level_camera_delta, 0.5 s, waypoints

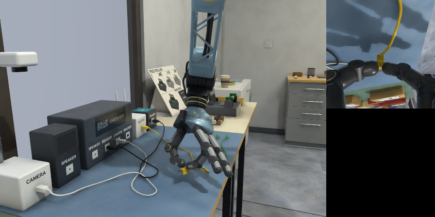R 58 332 745, -21 87 -44, 77 -13 -63, 5, tips 0 -16 158, 30 118 163, 0 12 160, -30 118 163. Camera 382, 0 21 98, 100 1 0

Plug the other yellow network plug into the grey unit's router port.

R517512484500462499495t500503499i500500500m500496498r500500500
